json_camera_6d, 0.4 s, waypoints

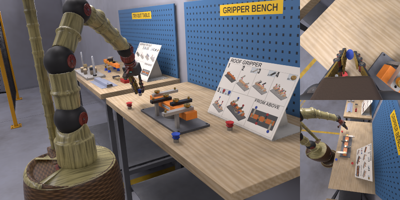R -61 -61 1704, 25 73 64, 92 4 -40, 25. Base. Camera 521, -8 -95 -29
{"arm": {"position": [-0.061, -0.061, 1.704], "rotation": [0.312, -0.687, 0.656, 0.918, 0.039, -0.395], "gripper": 0.025}, "base": [0.000, 0.000, 0.000]}

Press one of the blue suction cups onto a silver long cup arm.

{"arm": {"position": [0.062, -0.112, 1.628], "rotation": [0.482, -0.677, 0.556, 0.808, 0.099, -0.580], "gripper": 0.020}, "base": [0.000, 0.000, 0.000]}
